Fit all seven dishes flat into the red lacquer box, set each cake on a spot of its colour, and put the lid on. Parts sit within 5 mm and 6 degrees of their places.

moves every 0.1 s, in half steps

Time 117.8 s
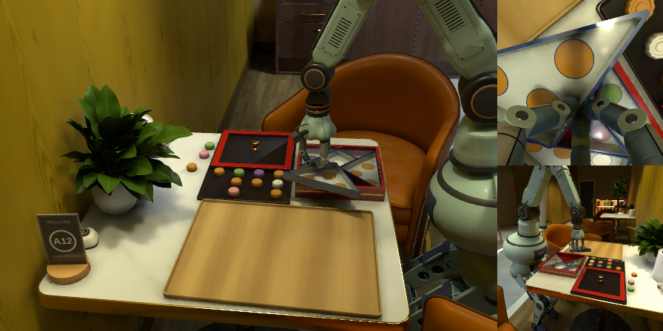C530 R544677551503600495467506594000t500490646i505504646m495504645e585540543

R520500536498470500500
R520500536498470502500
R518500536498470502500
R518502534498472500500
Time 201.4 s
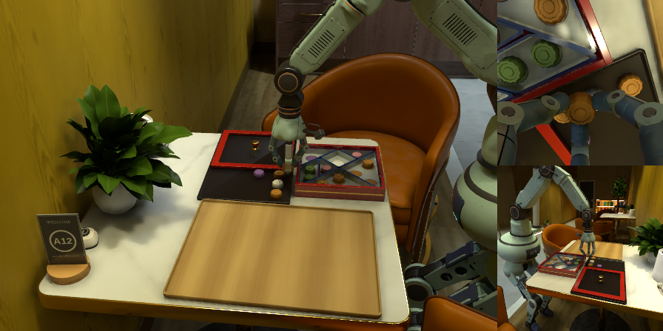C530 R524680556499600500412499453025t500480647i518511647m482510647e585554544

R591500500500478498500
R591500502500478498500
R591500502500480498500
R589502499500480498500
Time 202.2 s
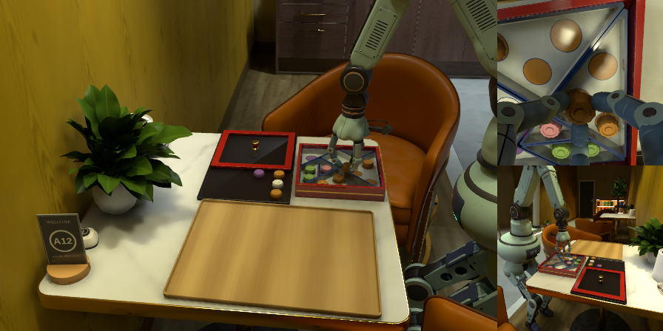C530 R568680556499600500432499426024t500480647i518510647m482510647e604539544

R581504502500482498500
R565510501500486498500
R536520502498492498500
R512526500
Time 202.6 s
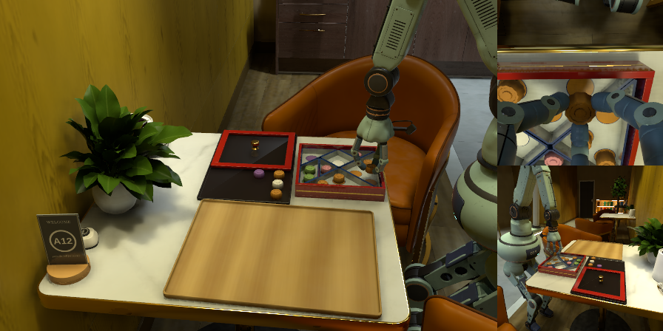C530 R581682557499600500440499420024t500480647i518510647m482510647e607537545

R502518500
hold
R500500500
hold
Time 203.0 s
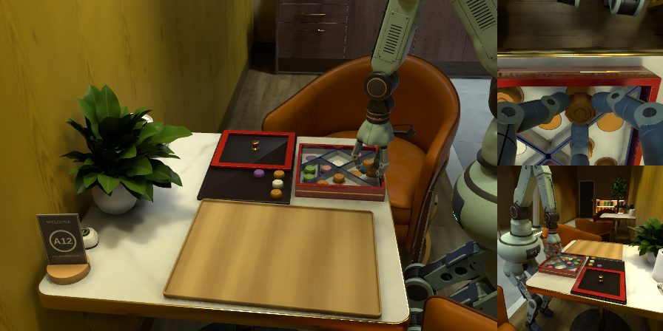C530 R582685557500600499440499420024t500480647i518510647m482510647e605539546

hold
R498502500
R498504500
R496506497
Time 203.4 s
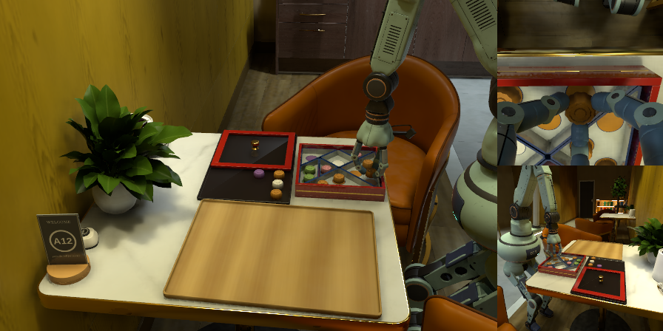C530 R582685557500600499440499420024t500480647i518510647m482510647e604539546

R498506498
R498506500
R500504500t500507497i493495497
hold
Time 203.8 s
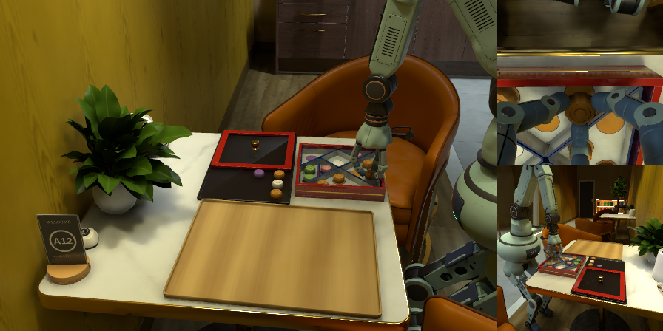C530 R581686556500600499440499420024t500480647i518510647m482510647e603540547

hold
hold
Rt500503499i496497499m504498499
Rt500499500i499500500m500499500
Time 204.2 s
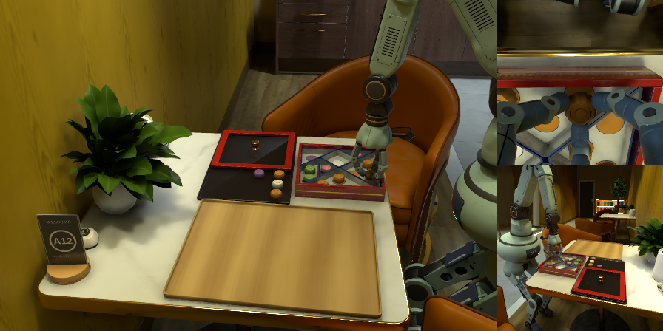C530 R581687556500600499440499420025t500480647i518511647m482510647e603540547

Rt500498500i502501500m498501500
Rt500497500i503502500m497502500
hold
Ri501501500
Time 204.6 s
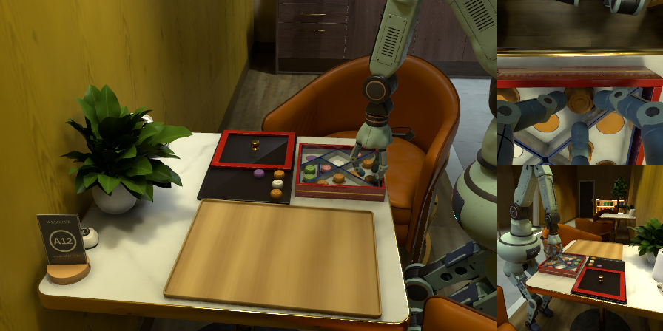C530 R581686556500600499440499420031t500477647i521512647m480512647e603540547

hold
Ri500499499m500500499
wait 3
R498488500
R496476499
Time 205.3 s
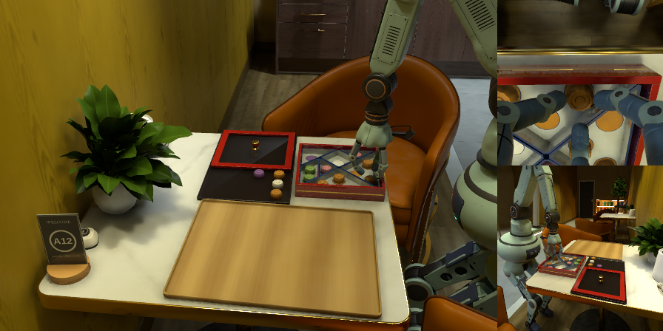C530 R581686556500600499440499420031t500476647i521512646m479512646e604539546

R482472501500504500500
R462474506500508500500
R437484509500512500500
R417492512500514500500
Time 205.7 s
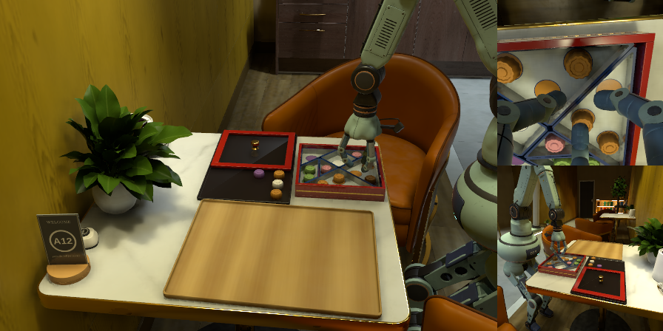C530 R571680558500600499435499424031t500476647i521512646m479512646e605538545

R408498514500516500500
R410502515500518500500
R412502513500518502500
R410502513500516502500
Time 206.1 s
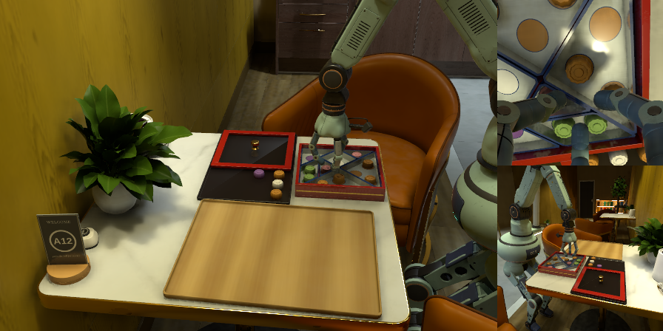C530 R551680561500600499426499433031t500476647i521512646m479512646e597544546

R410502513502516502500
R412504513502516500500
R412502515500516500500
R410500517500518502500
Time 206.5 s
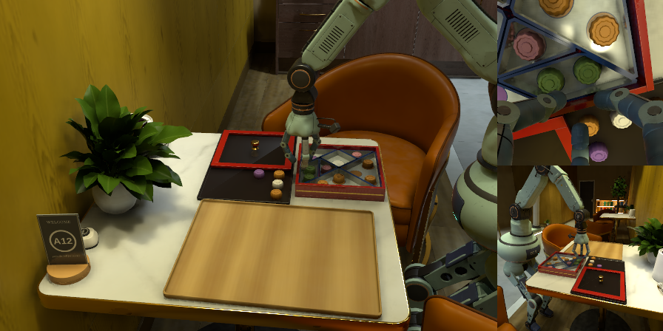C530 R532681564501600500418500443031t500476647i521512646m479512646e588552547

R410498515500518502500
R410498513500516502500
R413498511500516502500
R413502511500516502500
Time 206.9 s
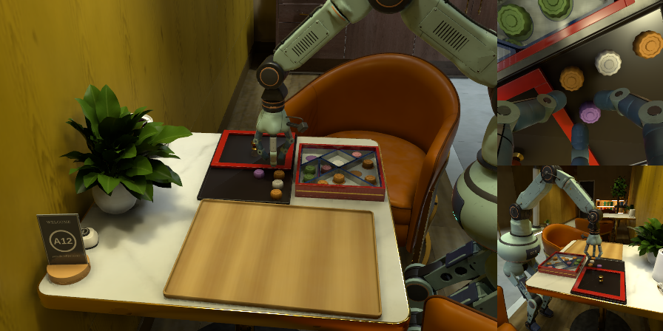C530 R512680567500600499411500454031t500476647i521512646m479512646e579562549

R433516511502512502500
R458530509502508502500
R481534507
R493530505
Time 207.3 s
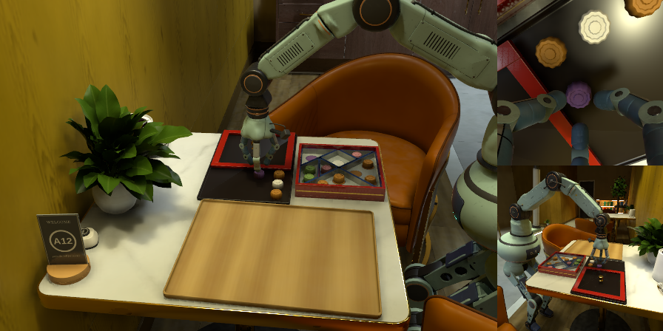C530 R504686568500600500409500458031t500476647i521512646m479512646e573573550

R500518502
R502508500500500500500
hold
hold
R500504500t500497499i502502500m498501500
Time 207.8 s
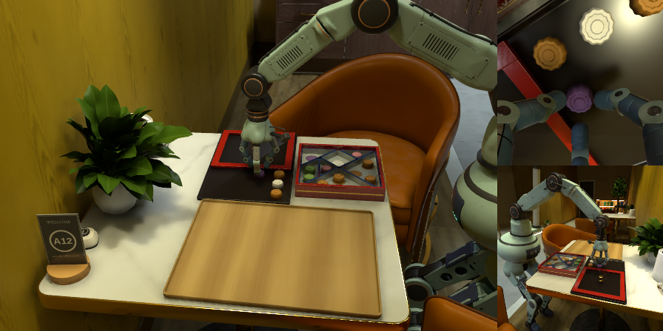C530 R504688568500600500409500458031t500476647i521512646m479512646e572574550

R500508500
R502514500t500498500
R502518500
R502516498
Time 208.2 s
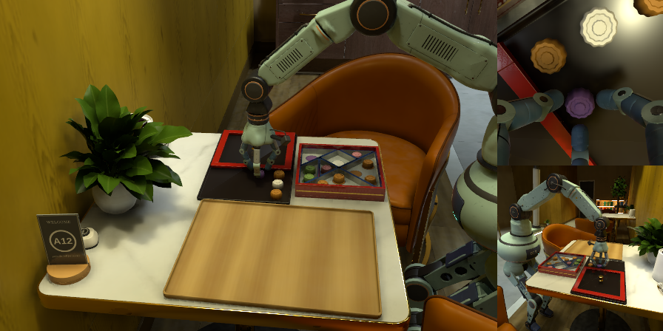C530 R504691569500600500409499458036t500474646i523513646m478513646e572575550

R500512498
hold
hold
hold
Rt500505500i496498500m504498500
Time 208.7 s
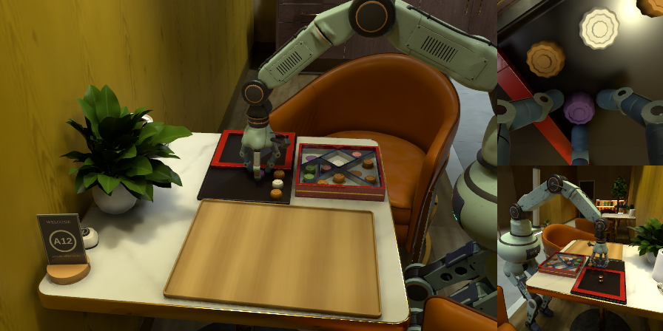C530 R504692568500600500409500458036t500474647i523513646m478513646e571576550

hold
Rt500505500i496497500m504498500
Rt500505500i496497500m504498500
Rt500505500i496497500m504497500
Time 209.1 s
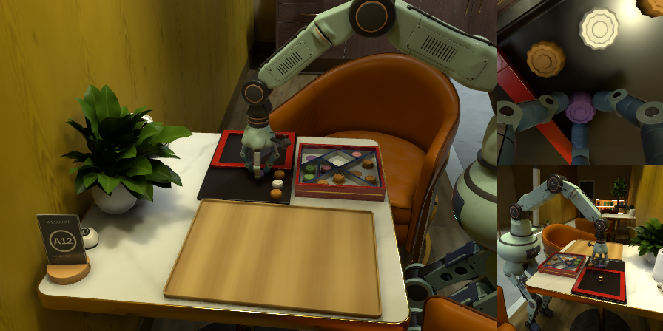C530 R504692568500600500409499458027t500479647i519511647m481511647e571576550

Rt500502499i498499499m502498499
Rt500505498i494496497m506496497
Rt500506497i493496496m507496496
hold
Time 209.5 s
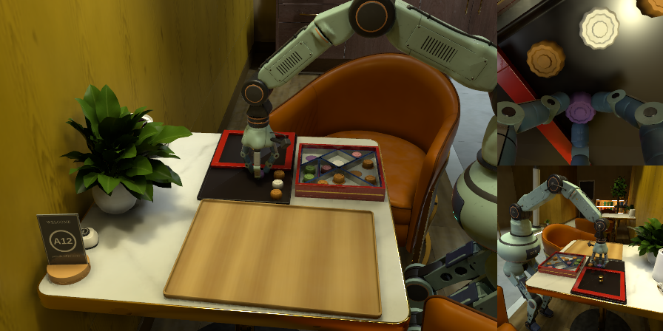C530 R504692568500600500409500458025t500480647i518510646m482511646e571576550

hold
R500488500
R500474500
R502458500
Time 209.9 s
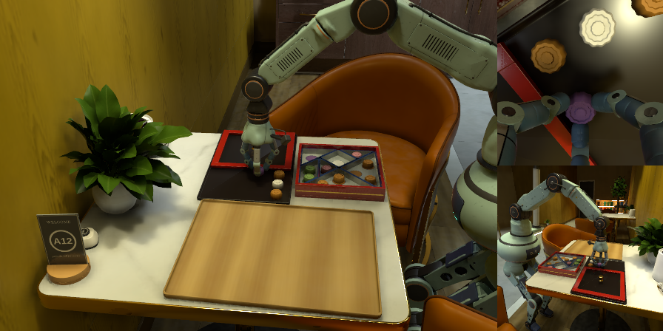C530 R504689568499600500409499458025t500480647i518511646m482511646e572575550

R510450504500502500500
R533456518500508500500
R561472533500512500500
R576486544500514500500
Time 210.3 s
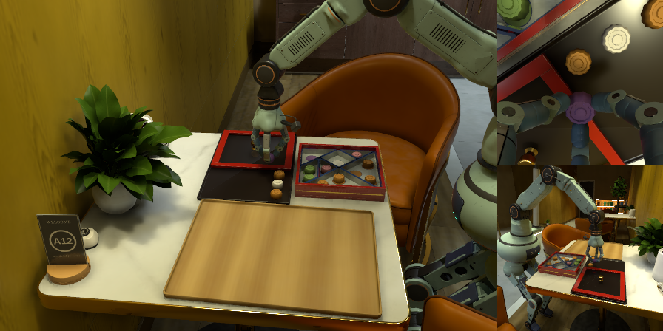C530 R514680573499600500407499464025t500480647i518511646m482511646e578565551

R577498548500516498500
R577502546500516498500
R580502544500516500500
R578500544500516500500
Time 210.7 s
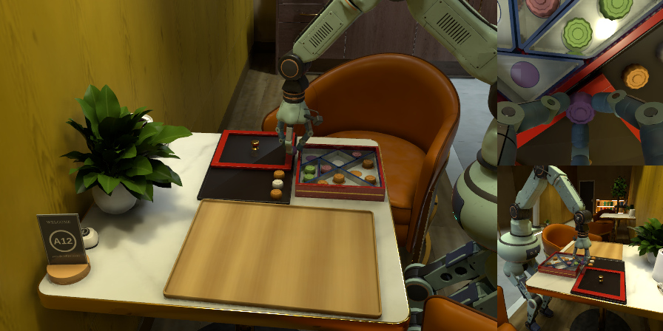C530 R529681582499600500403499474025t500480647i518511646m482511646e586557556

R575498546498516498500
R566504540500514498500
R550512529500510498500
R528522515500506498500
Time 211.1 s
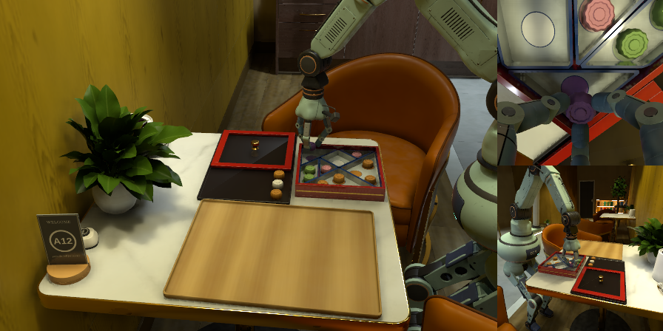C530 R544682591499600500401499485025t500480647i518511646m482511646e592554560

R509526506
R500518500
hold
hold
hold
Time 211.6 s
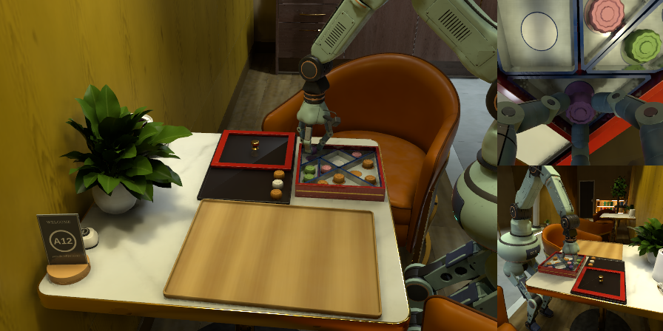C530 R544685591500600500401500485025t500480647i518511646m482511646e590555561

R500502498
R502504498
R502506500
R500508502
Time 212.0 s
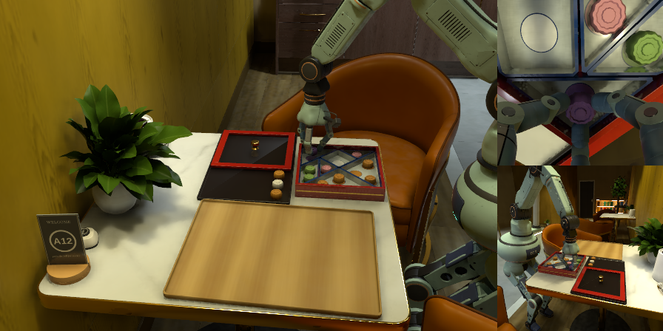C530 R544686591500600500401500485025t500480647i518511646m482511646e590556561

R500508500
hold
hold
R500500500
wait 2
Rt500504498i496497498m505497498
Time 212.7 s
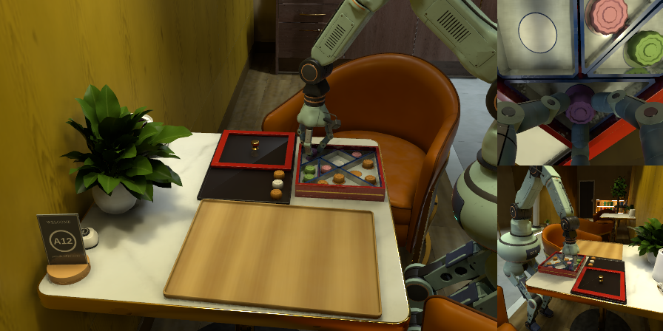C530 R544687591500600500401500485025t500480647i518511646m482511646e590556562

Rt500501499i499499499m502499499
Rt500499500i501501500m499501500
Rt500497500i502501500m497501500
Rt500498500m498501500
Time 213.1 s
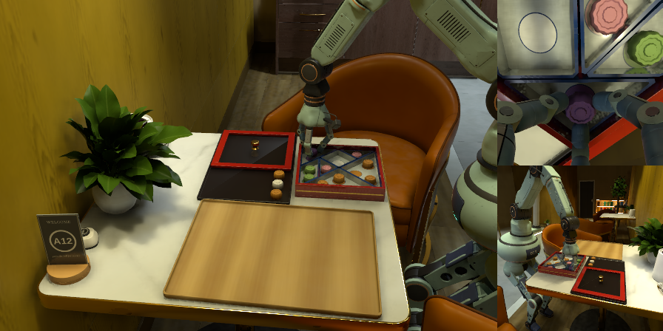C530 R544687591500600500401500485029t500478647i519512646m481512646e590556562

Ri501501500
Rt500499500
hold
hold
R500488500
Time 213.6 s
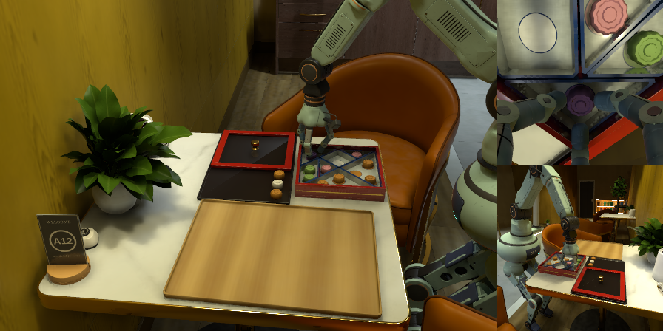C530 R544687591500600500401500485031t500476647i520512646m479512646e590556562

R500476498
R492468486500496500500
R483470469500490500500
R471482448500484500500
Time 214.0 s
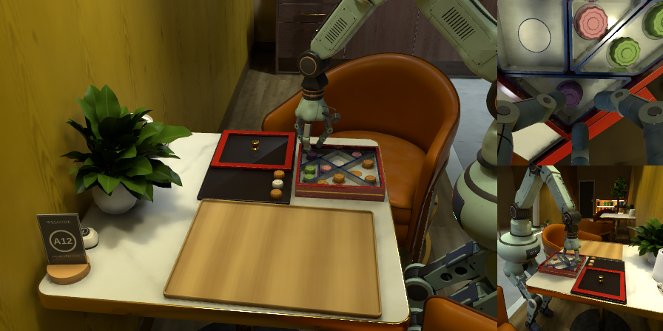C530 R542681586500600500402500480031t500476647i520512646m479512646e592553558

R461494432500480500500
R456498425500478500500
R455500423500478500500
R453500423498476500500
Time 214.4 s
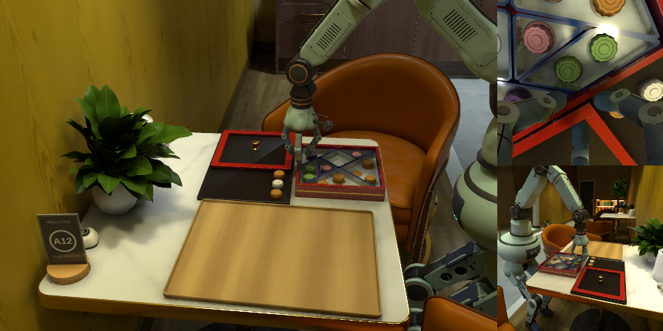C530 R532680570500600500407500464031t500476647i520512646m479512646e588553551

R453500423498476500500
R455502423500478502500
R455502421500478502500
R455502423498478500500
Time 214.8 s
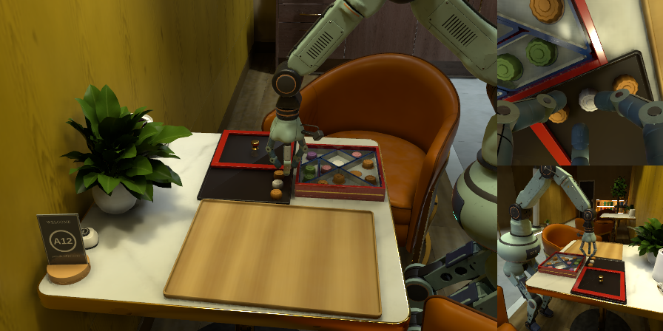C530 R522680553500600500414500449031t500476647i520512646m479512646e583556543

R458504428498478500500
R467516443500484502500
R480528462500490502500
R489532482500494500500
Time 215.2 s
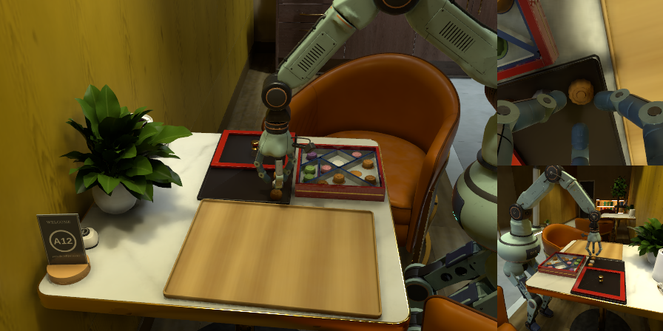C530 R516684542500600500420500440031t500476647i520512646m479512646e579560538

R497530495
R500518500
hold
hold
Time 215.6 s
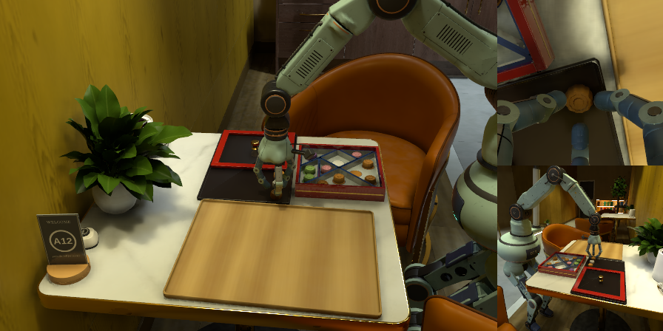C530 R516688542500600500421500439031t500476647i520512646m479512646e577563537

hold
R500504500t500497500i503501500m498501500
R502510502
R502516502m498501500
R502518502
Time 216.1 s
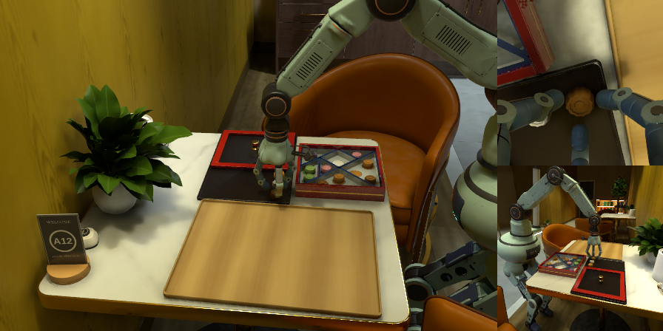C530 R516689542500600500421500439036t500474647i523513646m478513646e576564538

R500514500
R500510500
R500506500
hold
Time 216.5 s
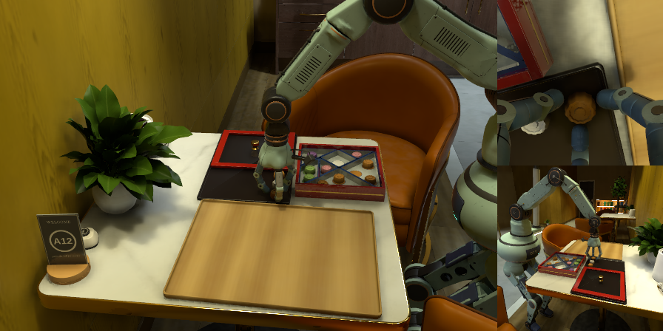C530 R516692542500600500421500439037t500473647i523513646m477513646e575566538

hold
Rt500505500i496498500m504498500
hold
Rt500505500i496498500m504497500
Rt500505500i496498500m504497500
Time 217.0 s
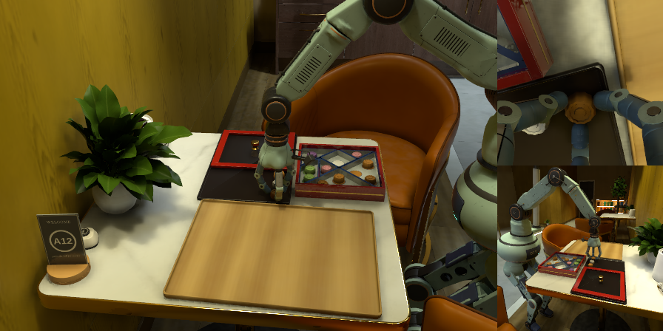C530 R516692542500600500421500439030t500478647i520512646m480512647e575566538

Rt500505500i496498500m504497500
Rt500501500i499499500m501499500
Rt500504497i495497497m505497497
Rt500506497i493496496m508496496
hold
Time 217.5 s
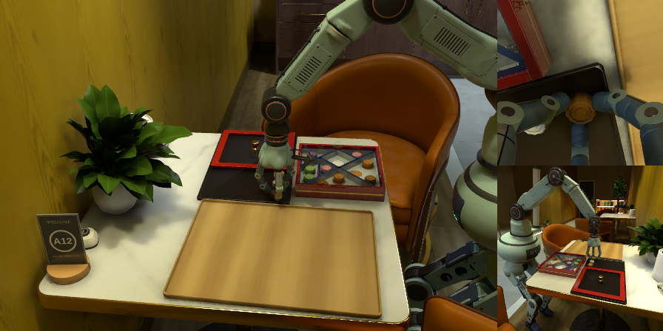C530 R516692542500600500421500439025t500480646i518511646m482510646e575566538

Rm507496497
hold
hold
R500488500
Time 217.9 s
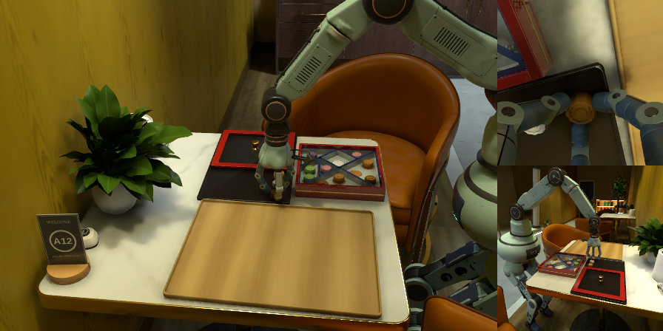C530 R516692542500600500421500439025t500480646i518511646m482510646e575566538

R500474500
R502460500
R508450499500496500500
R532458504500486500500
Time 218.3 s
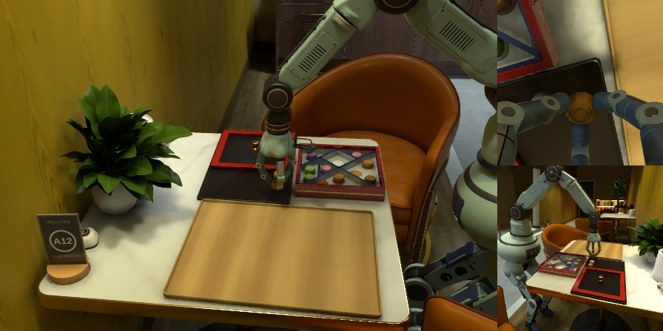C530 R518683542499600500422500437025t500480646i518511646m482510646e579560537

R556470508498476500500
R567484510498470500500
R574494509500468500500
R574500507500468498500
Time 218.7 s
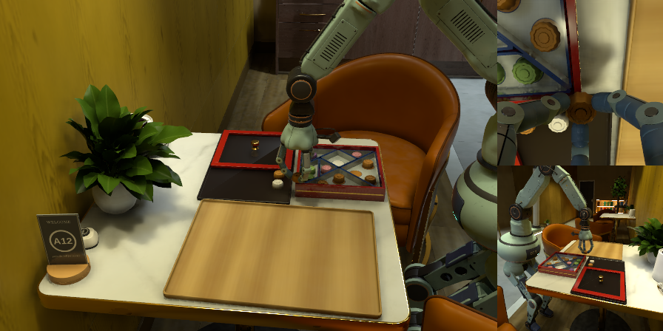C530 R533680544499600499438499421025t500480646i518511646m482510646e587551539

R574500507500468498500
R576500507500468498500
R576498507500468500500
R576498507500468500500
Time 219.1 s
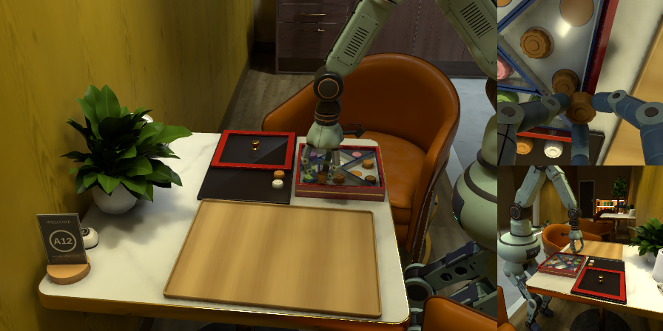C530 R549680546499600499459499409025t500480646i518511646m482510646e595544539

R576500507500468498500
R574500507500470498500
R570500506500470498500
R562506507500472498500
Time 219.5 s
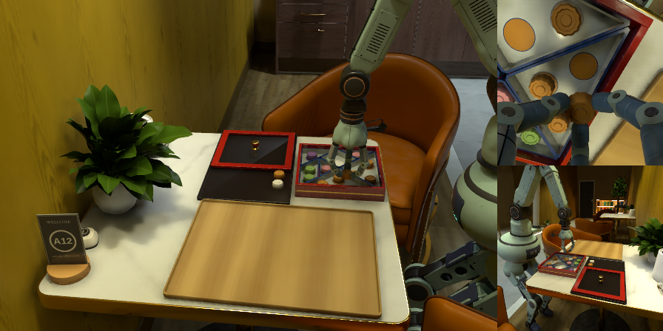C530 R565680547500600499481499402025t500480646i518511646m482510646e602539540

R548516504500480500500
R526524503500488500500
R508526501
R500516500
